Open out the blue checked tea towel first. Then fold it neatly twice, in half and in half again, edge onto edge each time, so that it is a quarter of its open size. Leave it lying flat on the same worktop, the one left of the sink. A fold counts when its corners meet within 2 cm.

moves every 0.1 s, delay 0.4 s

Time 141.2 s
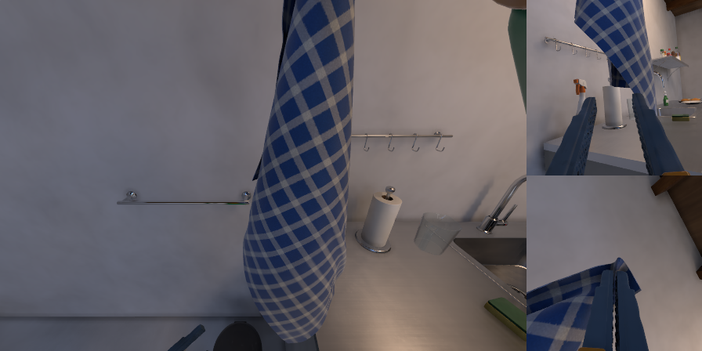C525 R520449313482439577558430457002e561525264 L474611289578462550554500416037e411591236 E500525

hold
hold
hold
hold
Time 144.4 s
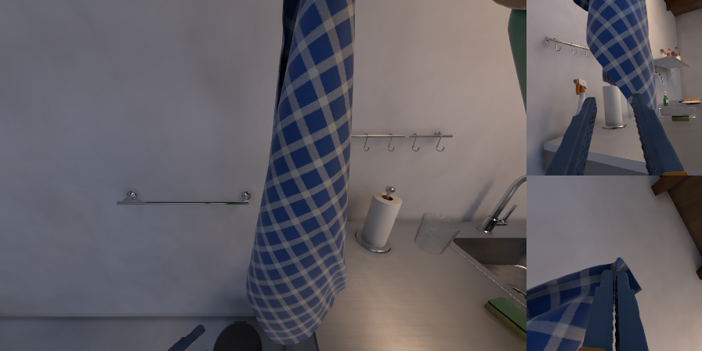C525 R520449313482439577558430457002e561525264 L474611289578462550554500416037e411591236 E500525

hold
hold
hold
hold
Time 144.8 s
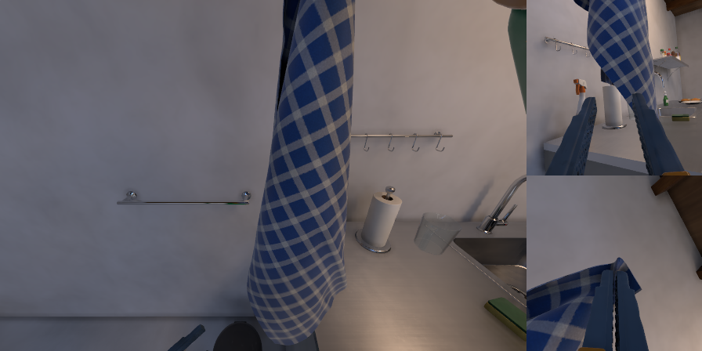C525 R520449313482439577558430457002e561525264 L474611289578462550554500416037e411591236 E500525

hold
hold
hold
hold
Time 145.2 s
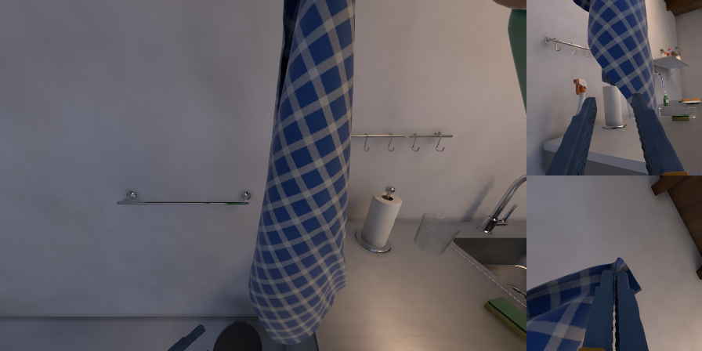C525 R520449313482439577558430457002e561525264 L474611289578462550554500416037e411591236 E500525

hold
hold
R501500498
R499500497501496500500 L499500500
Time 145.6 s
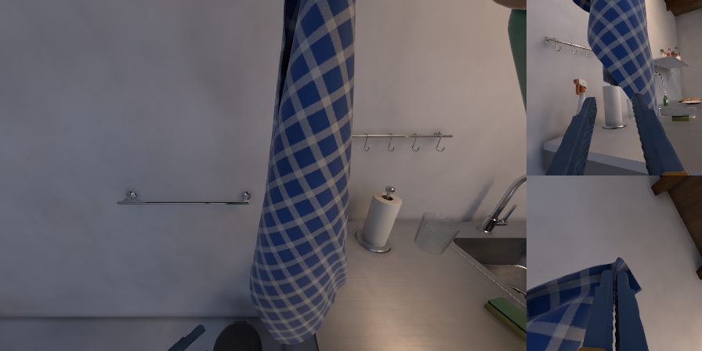C525 R520449313482439577558430457002e561525264 L474611289578462550554500416037e411591236 E500525

R496501496501492499500 L496501501
R495502495500489499500 L494501502
R494502495500487499500 L494500503
R493502494501486499500 L493500503
